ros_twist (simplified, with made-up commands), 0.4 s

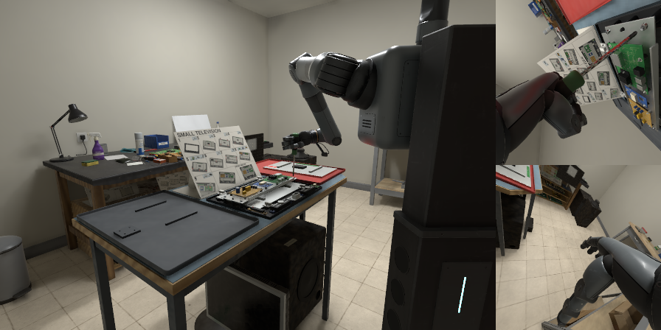R 469 -515 183, 0 0 -100, 98 21 0, 96, tips 17 -26 116, 31 121 114, 6 122 115, -20 122 111. L 497 310 186, -68 73 -11, -74 -66 12, 0, tips 23 -35 94, 25 -44 68, 6 -41 67, -13 -37 60. Base. Camera -684 453 370, 98 2 -22, 1 -100 -1

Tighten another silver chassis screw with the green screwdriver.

right_twist: {linear: {x: 0.000, y: 0.000, z: 0.000}, angular: {x: 0.00, y: 0.00, z: 0.00}}
right_gripper: {position: 0.096}
right_thumb: {thumb_x: 0.000, thumb_y: 0.000, thumb_z: 0.000}
right_index: {index_x: 0.000, index_y: 0.000, index_z: 0.000}
right_middle: {middle_x: 0.000, middle_y: 0.000, middle_z: 0.000}
right_ring: {ring_x: 0.000, ring_y: 0.000, ring_z: 0.000}
left_twist: {linear: {x: 0.005, y: 0.013, z: -0.010}, angular: {x: -0.13, y: 0.02, z: 0.00}}
left_gripper: {position: 0.000}
left_thumb: {thumb_x: 0.000, thumb_y: 0.000, thumb_z: 0.000}
left_index: {index_x: 0.000, index_y: 0.000, index_z: 0.000}
left_middle: {middle_x: 0.000, middle_y: 0.000, middle_z: -0.009}
left_ring: {ring_x: 0.000, ring_y: -0.003, ring_z: -0.001}
cmd_vel: {linear: {x: 0.000, y: 0.000}, angular: {z: 0.000}}
